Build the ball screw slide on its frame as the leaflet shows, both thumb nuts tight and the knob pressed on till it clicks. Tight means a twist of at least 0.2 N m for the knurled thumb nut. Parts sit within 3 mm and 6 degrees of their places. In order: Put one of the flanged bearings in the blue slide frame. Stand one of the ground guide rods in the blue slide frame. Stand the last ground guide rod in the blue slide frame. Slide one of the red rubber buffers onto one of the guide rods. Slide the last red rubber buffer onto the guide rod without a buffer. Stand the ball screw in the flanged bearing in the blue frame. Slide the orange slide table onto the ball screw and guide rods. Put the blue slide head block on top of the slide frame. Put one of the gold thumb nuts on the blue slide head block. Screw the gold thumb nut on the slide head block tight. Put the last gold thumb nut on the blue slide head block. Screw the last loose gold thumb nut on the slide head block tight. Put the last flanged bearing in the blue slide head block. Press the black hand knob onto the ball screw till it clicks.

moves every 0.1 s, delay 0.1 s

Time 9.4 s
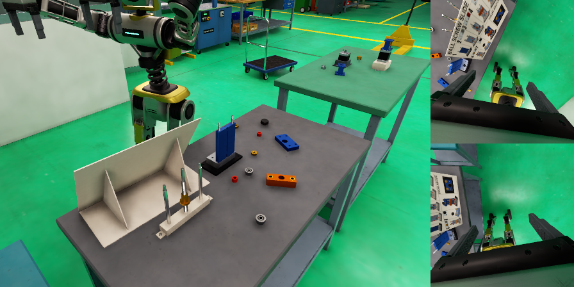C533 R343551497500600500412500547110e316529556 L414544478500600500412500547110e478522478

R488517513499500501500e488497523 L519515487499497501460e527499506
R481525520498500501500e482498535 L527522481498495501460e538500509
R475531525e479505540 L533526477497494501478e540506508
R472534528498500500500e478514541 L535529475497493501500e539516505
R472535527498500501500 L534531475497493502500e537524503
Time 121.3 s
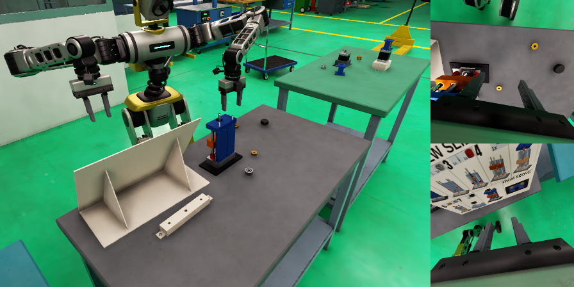C533 R409603448508599489419500441040e340569481 L519632525500600500570500572073e549551585

L508518529501463501500e509516526
L508519529500463500500e510520530
L508521530500463500500e508524530
L508522530500463500500e506523532
L508525530500463500500e504527533
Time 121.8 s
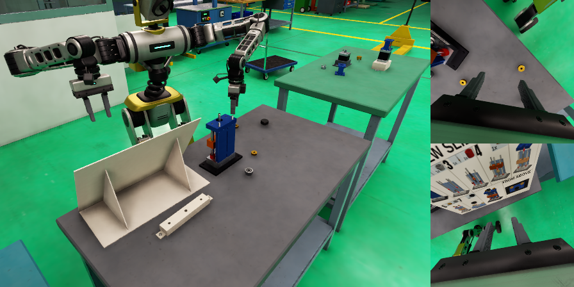C533 R409603448508599489419500441040e340569481 L523643540499600500509500600073e553561601

L509528530501463500500e502527533
L508532529501464500500e500527531
L507534526500467499500e498524524
L504532517500476499500e499518512
Re500503499 L501527508500486500500e499515502
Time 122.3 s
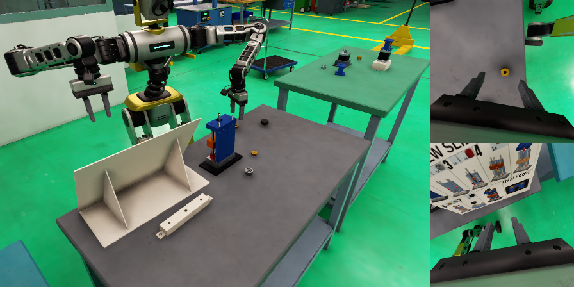C533 R409603448508599489419500441040e340569481 L527659554500600500451500587073e553574614

L500515501e500510500
L500505500
L500500500500500500500
hold
L500502500500500500470
L500512502
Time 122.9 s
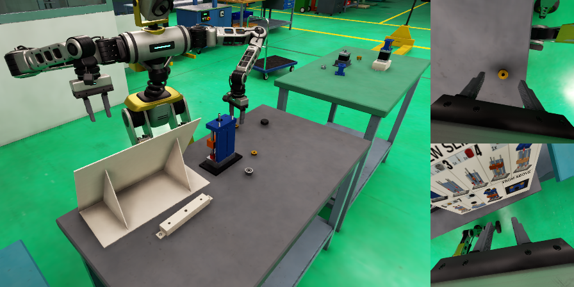C533 R409603448508599489419500441040e340569480 L527663554500600500446500584073e553577614

L499521504
L499523503
L500519500
L500511499
hold
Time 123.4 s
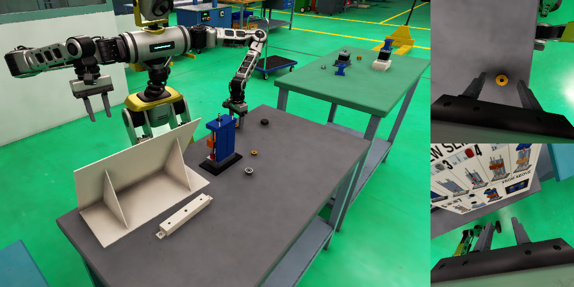C533 R409603448508599489419500441040e340569480 L526673555500600500446500584043e553581611

hold
hold
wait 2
L500500500500500500460
L500500500500500500460
L500500500500500500475
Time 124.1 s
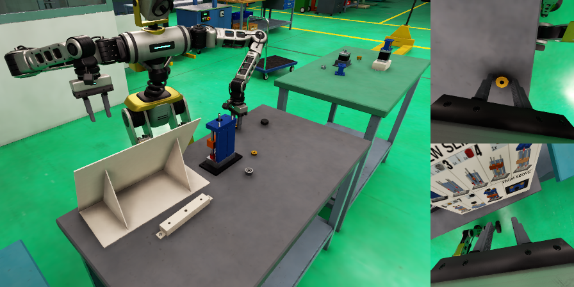C533 R409603448508599489419500441040e340569480 L526673555500600500446500584023e553581611

hold
L500495500
L500486499
L499477493
L497472483
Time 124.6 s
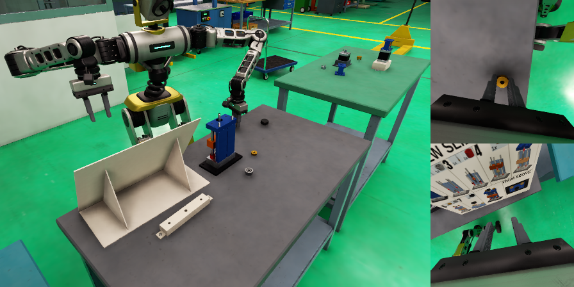C533 R409603448508599489419500441040e340569480 L526668554500600499446500584022e553579613

L496475479
L497480481
L498488487
L499495494
hold
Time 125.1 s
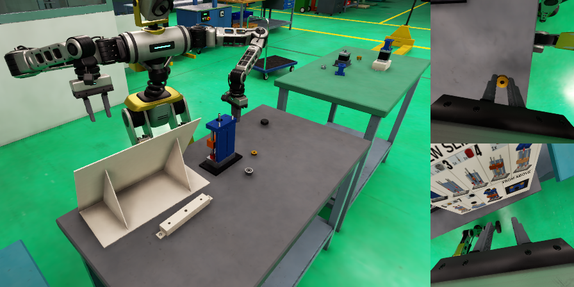C533 R409603448508599489419500441040e340569480 L525659546500600500446500584022e554577607

hold
hold
L499492490
L498483479
L498474467
L497469460
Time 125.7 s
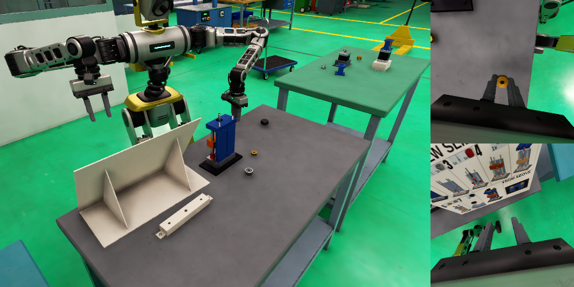C533 R409603448508599489419500441040e340569480 L524654540500600500446500584022e554574600

L495466457
L494465457
L494464458e492482463
L494463458
L493462458
